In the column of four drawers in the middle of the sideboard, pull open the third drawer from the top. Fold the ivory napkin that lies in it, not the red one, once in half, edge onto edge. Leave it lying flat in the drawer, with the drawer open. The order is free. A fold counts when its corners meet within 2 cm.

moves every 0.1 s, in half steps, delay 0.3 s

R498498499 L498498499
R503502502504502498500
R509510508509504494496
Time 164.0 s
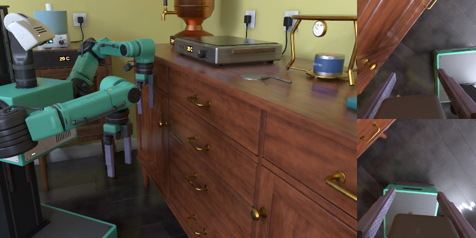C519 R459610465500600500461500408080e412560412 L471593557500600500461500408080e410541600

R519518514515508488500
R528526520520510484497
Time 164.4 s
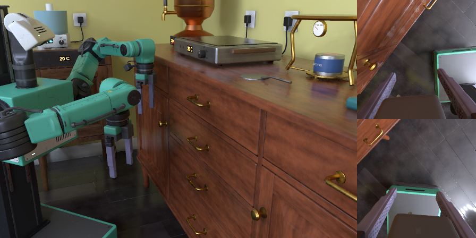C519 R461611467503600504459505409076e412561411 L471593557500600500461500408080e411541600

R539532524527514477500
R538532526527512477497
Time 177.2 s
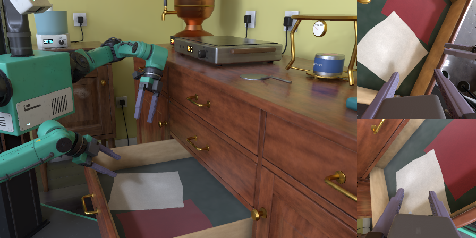C519 R454617483559566546486564425047e366589406 L472593521480590460451456425067e433540602

R497522498467486515500 L547566440508474491500
R489530510467486515500 L545566458514468490500
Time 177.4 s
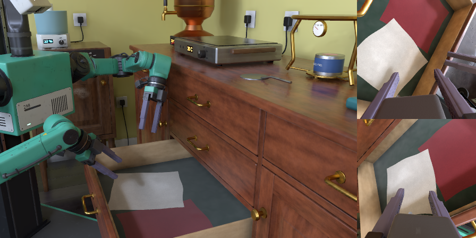C519 R455618481554574539488553416047e372589407 L477600512482590459455456423067e442556597

R481538523468486518500 L543562477516466486500
R476542530468486520504 L541558488518464486500
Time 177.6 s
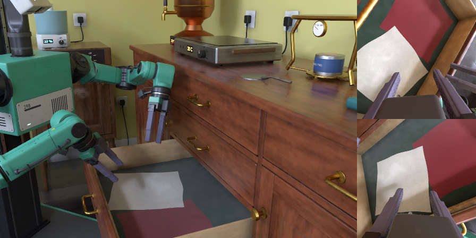C519 R455620480548582532490542410051e378590408 L482607504486590459460458419063e447568590

R476544534468486520500e559516556 L538554493518464486500
R475544536470486521500e562504555 L538554493518466486496
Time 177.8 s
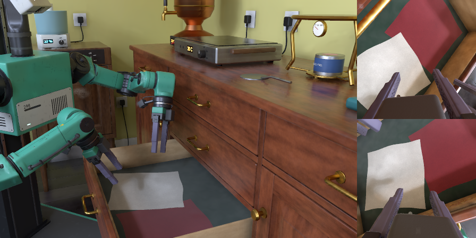C519 R453625482540589522494527404051e388591413 L487616500496593465470465411063e450575582

R475542536471486520500e567488547 L536554495518466486500
R476538530472488518500e568476543 L535554496518464486495
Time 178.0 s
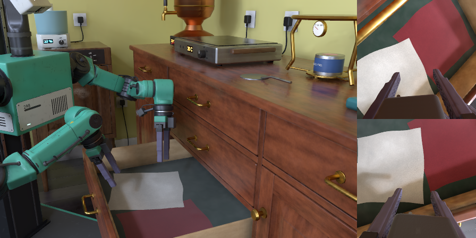C519 R451629485534593516496518402055e392592415 L490621499502595470478471407063e451576581

R481530523479490515500e550480536 L535552496518466486500
R488520516486494510503e531488529 L533546497516468486500
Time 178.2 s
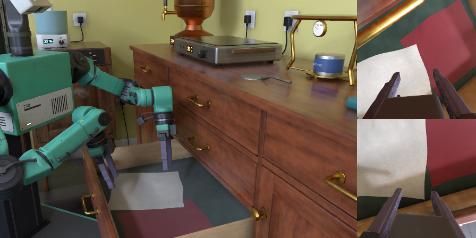C519 R449634489525596507500507400055e398593422 L494627498509597476488478403061e452579577

R493510507494496506500e514494516 L525536497514474490500
L519524500510482492500
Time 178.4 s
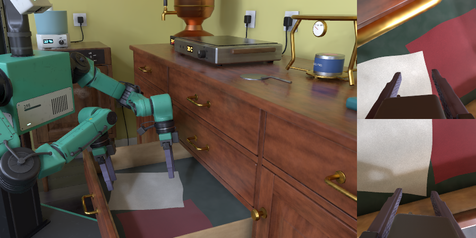C519 R446639492518598496505495400055e408589428 L499634497517598487502486401058e453584570

R497498501500500500500 L510510499
L503502499
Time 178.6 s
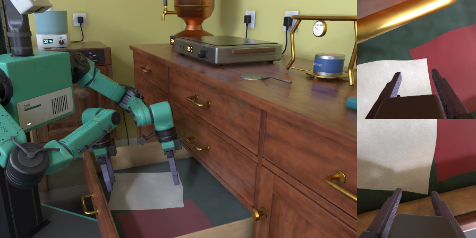C519 R446640493516598494507493401058e409589430 L501638497521597492509490401058e453585568

hold
hold
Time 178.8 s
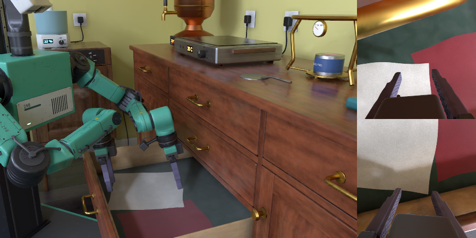C519 R446640493516599493507492401058e410588430 L503640497523597496514493401058e453586564

L499498502
hold
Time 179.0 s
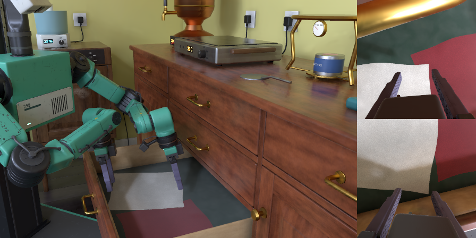C519 R446640493516599493507492401058e410588431 L503640497524597496514492401058e453586564

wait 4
L498496499
hold
hold
hold
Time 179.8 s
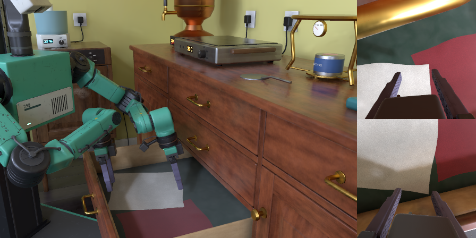C519 R446640493516599493507492401058e410588431 L503640497524597496515492401058e453586564

R501514498e503494495 L500512500
R502532497501498498500e505490492 L502530501
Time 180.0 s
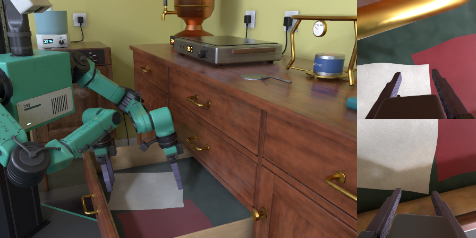C519 R446640493516599493507492401058e410588431 L503640497524597496515492401058e453586564

R504546498501496498500 L504546500
R505552496500496500500 L506554499499498502500
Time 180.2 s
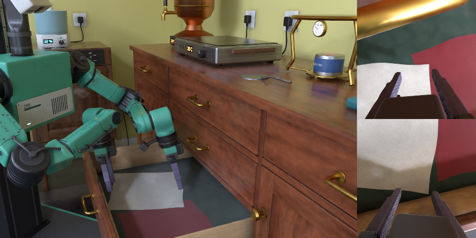C519 R446641493516598493507492401058e410588430 L503641497524597496515492401058e453587564

R504546498 L503546499
R501534498 L502532501500500500500
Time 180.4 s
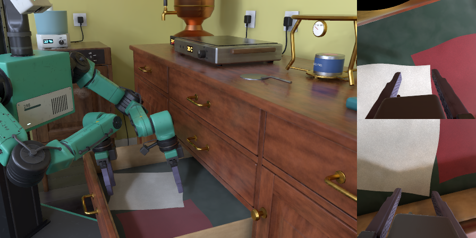C519 R446645493517598494508492401058e410587430 L503644497524597496515493401058e453587564

R500522500 L500522500
R498516499 L498516499
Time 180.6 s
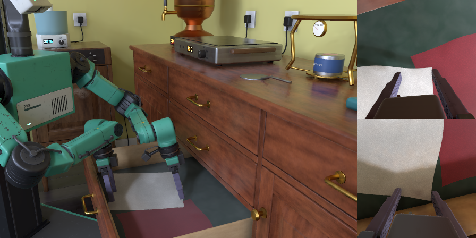C519 R447651493516598494509492401058e410588430 L504651497523597496515492401058e452589562

R497508501 L498508499
hold
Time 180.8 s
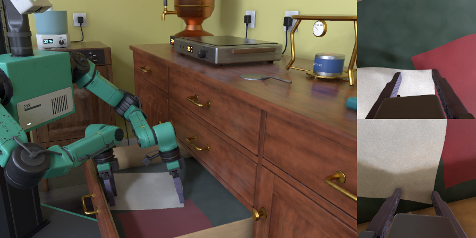C519 R447654493516598494509492401058e409589430 L504654497523597496515493401058e451590562

hold
R499502513 L499502513
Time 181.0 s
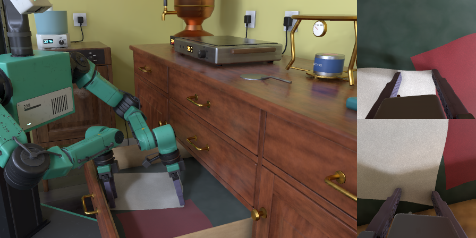C519 R447655493516598494509492401058e409589430 L504655497523597496515493401058e451590561

R496504528 L496504528
R497504536 L495504537
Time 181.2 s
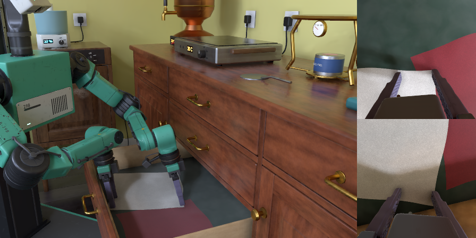C519 R447655493516598494509493401058e409589430 L504655497523597496515493401058e451590561

R497504536 L497502538e496488533
R497502536 L497502538
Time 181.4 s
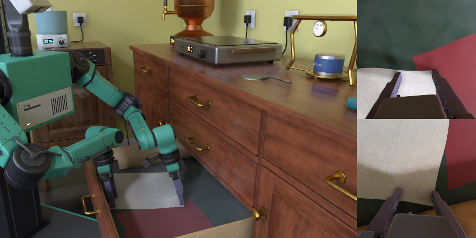C519 R447655495516598494509493401057e410590432 L504655499523597496515493401057e450590564

R497502536 L497502538
R495502535 L495502537
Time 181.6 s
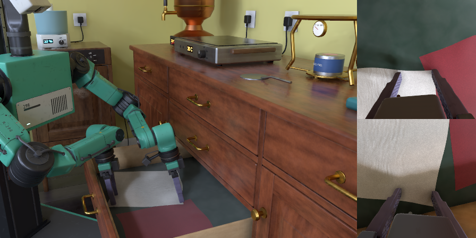C519 R447655498516598494509493401057e410590434 L504655502523597496515493401057e450590565

R496504533500500500500e501510529 L495504535502500501500
R496506521507500500500 L498506522508500503500
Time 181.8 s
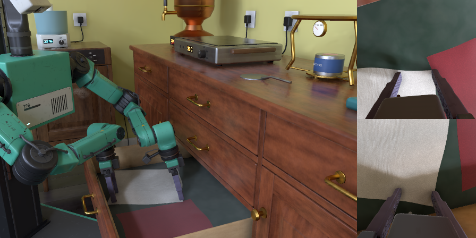C519 R446655502516599494509493401058e411590437 L504655506523597496515493401057e449588569

R497508508513500501495 L498506511514500504494
R499506502511500502500 L498506503511500502500
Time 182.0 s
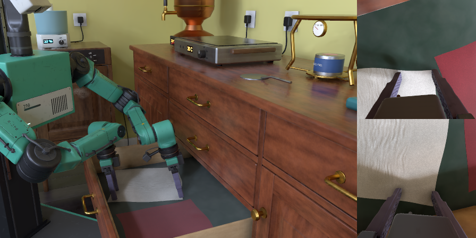C519 R446655506516599494509493401058e412591440 L503655510523597496515493401057e448587572

R498504503504500500488 L499504506504500500487
R499504506 L497502508
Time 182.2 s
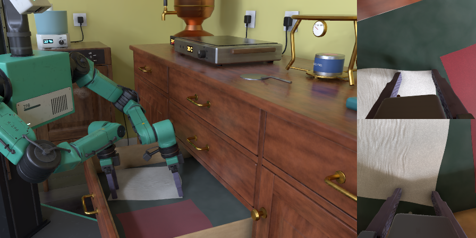C519 R446656508516599500509498400058e411592440 L503656512522598502515498401058e449587571

R497504508500498500490 L496502510500500500490
R496504510500498500490 L496502510500500500490
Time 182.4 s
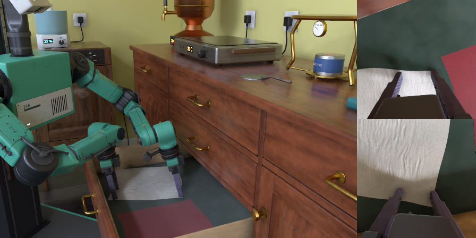C519 R446656508516599502509500400046e410592440 L503656512522598503515500401045e449587571

R496504510500500500490 L498502511500500500492
R498504511 L497502512
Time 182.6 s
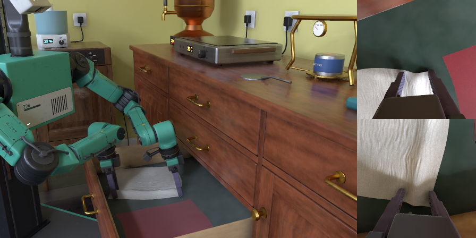C519 R446656509516599502510500400036e410592440 L503656513522598503515500401035e449587571

R498504511500500500492 L497502512502500501490
R498504511 L497502512502500501490
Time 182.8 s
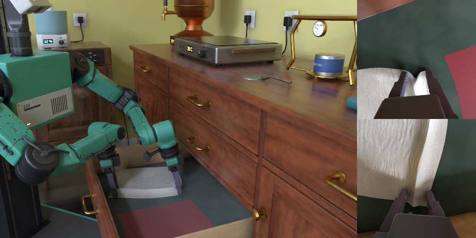C519 R446656510516599501510500401026e411592441 L503656514522598503515500401027e449587573

R496504510500500500491 L497502512500500500492
R495504511 L497502512
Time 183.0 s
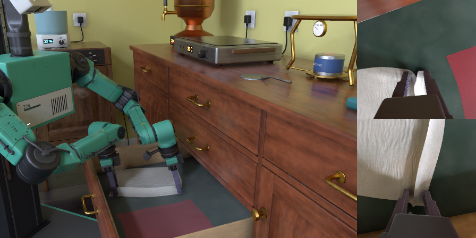C519 R446656511516599502510500401018e411592442 L503656515522598503515500401017e448587573

R497504512500500500495 L499504513500500500495
R497504512 L497504512502500501495
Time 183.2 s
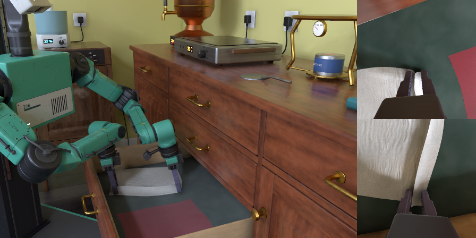C519 R446656512516599501510500401009e411592443 L502656515522598503515500401010e448586574

R498504511 L496506514
L497506512
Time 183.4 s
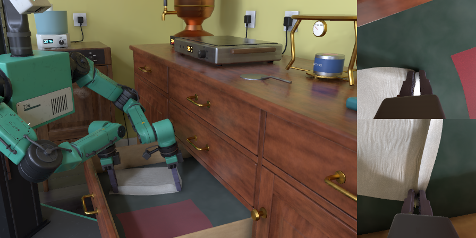C519 R445656513516599501510500401002e412592444 L502655517522597502515499401006e448586575

hold
R499504502
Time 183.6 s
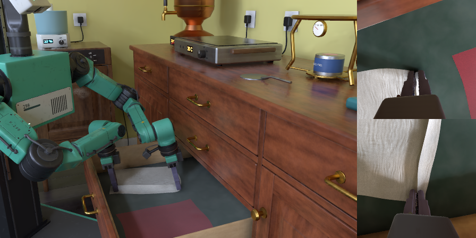C519 R445656514516599501510500401002e412592445 L502655517522597503515500401006e448585576

hold
hold
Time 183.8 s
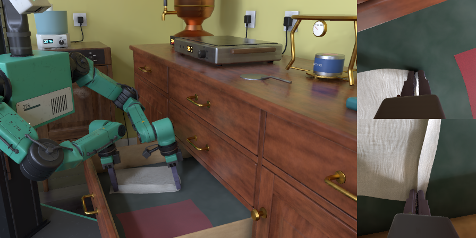C519 R445656514516599501510500401002e412592446 L502655518522598503515500401006e447585576

hold
R500486496502498501500 L499490502500498500500
R503468492503496499500 L500472500500496500500
R504450486504494500500 L500452496498496499500
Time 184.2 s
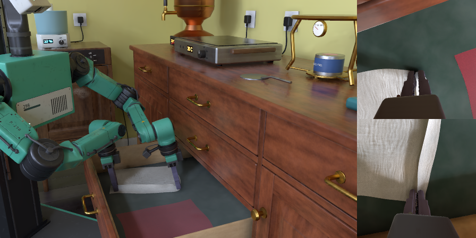C519 R445656515516599501510500401002e412592446 L502655518522598503515500401006e447585577

R504440479504492500500e505486470 L503436492498494496500
R506430471506488501500e502484463 L502428489496492495500
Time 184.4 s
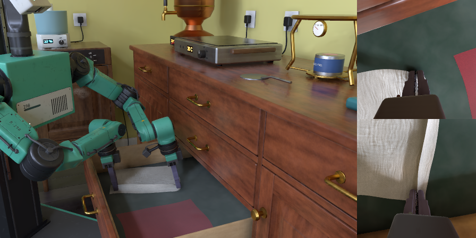C519 R445654514516599502511500401002e412592445 L502654518522598503515499401002e447585577

R509426468507486500500 L501426487494490494500
R510424461509484501500 L504422486493490493500
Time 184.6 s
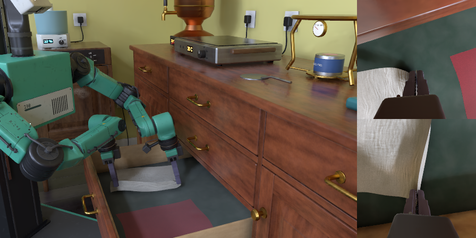C519 R446649513516599504514502401002e413591442 L502648518523597502517498401002e448584578

R512422458511480502500 L505422484493488493500e513482501
R513422456511480502500 L503420483493488493500
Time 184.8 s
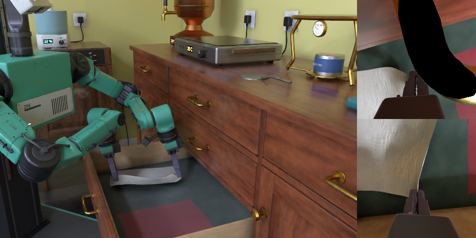C519 R447641509515599508518505402002e413589438 L503641517524597501520496402002e448582578

R513422456511482502500 L503420483493488493500
R512420455510482504500 L503420483494488494500
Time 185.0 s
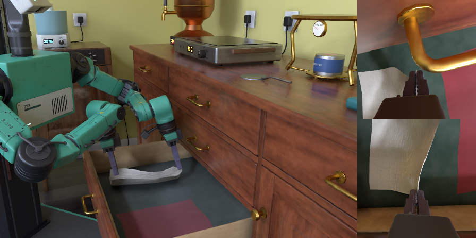C519 R448633505514598512525509403002e413586433 L503632515527596499524493403002e449580579

R512420455510482504500e496474469 L506420483495488492500
R512422455508484503500e497466467 L504420482495490492500
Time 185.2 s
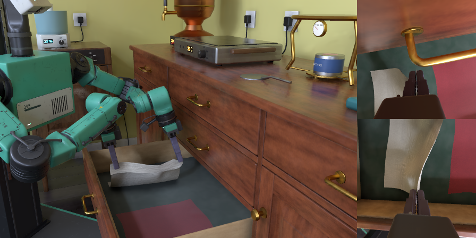C519 R450624500513598517532513406002e413583428 L504624513530595498528489405002e451578579

R509430463508484503500e500458469 L503428488494490494500
R500464493506488501500e504476486 L493464512
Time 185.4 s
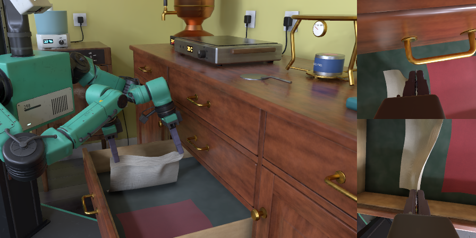C519 R451613494510597523539517410002e412578421 L505613511533594497533486407002e453577577

R488506526503494499500 L483506539498496499500
R480536547498500499500 L477534552500498500500
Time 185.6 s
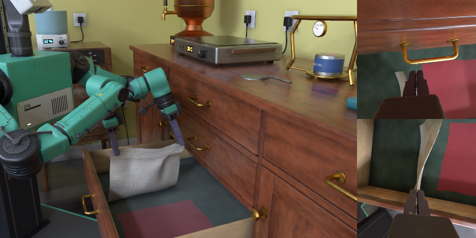C519 R452607491508596525543519412002e412576420 L505607510535594497535484408002e454576576

R477546552497502498500 L477544552502500501500
R478548550497502498500 L478548550504502505500
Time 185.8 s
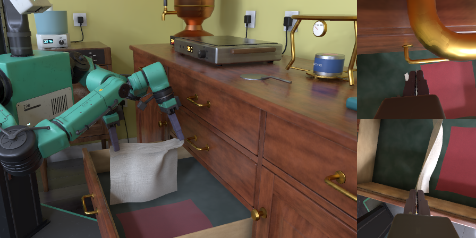C519 R452606492507596528546522414002e413574419 L504606513536593496537482409002e453575579

R477548547497502498500 L479550548504502505500
R479550548498502496500 L479550548504502505500
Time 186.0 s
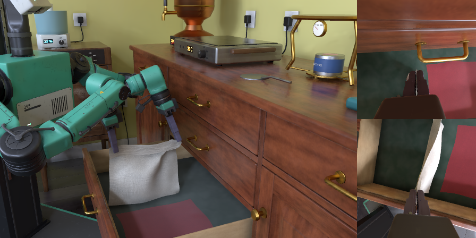C519 R450609497507596526546520414002e413575420 L502609518536593497537482409002e451574582

R479550548496504495500 L479550548506504506500
R479550548495504497500 L479550548505504508500
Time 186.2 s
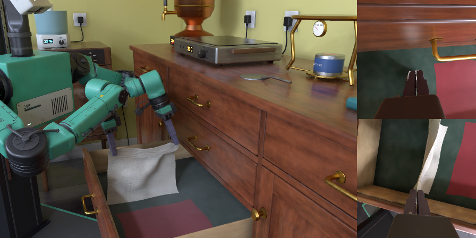C519 R447616503508597525545518413002e415578425 L499616524534594498537485408002e445570591

R478550546495504497500 L480550547505502508500
R478550546495504497500e501524543 L478550546506502506500
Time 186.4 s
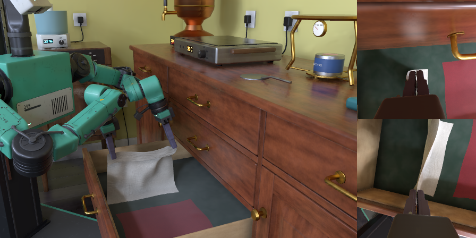C519 R445622508510597523545516412002e416580429 L497621529532595499536487408002e442566595

R480546544494504494500 L480546544506504506500
R484536537496502495500 L484538537506504506500
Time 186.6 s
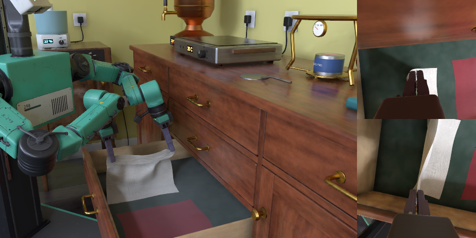C519 R444626512511597521544514411002e417581431 L496626533530595500535489407002e440564596

R488526526497502498500 L487528528504502505500
R493514512 L494514513
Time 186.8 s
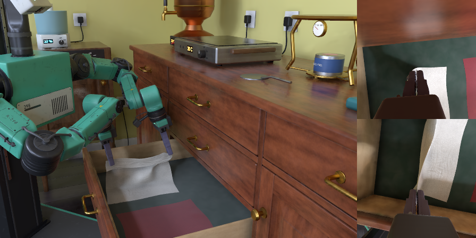C519 R441632517512598519542512410002e417583436 L494631538528596502535492407002e439560598

hold
hold
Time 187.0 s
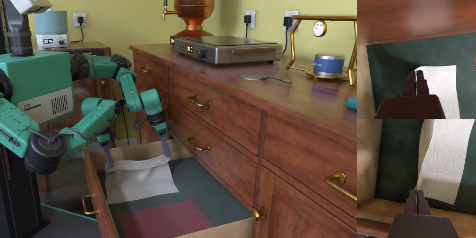C519 R440635521514598517542510410002e417584440 L492635542525597503534494406002e438558600

hold
hold
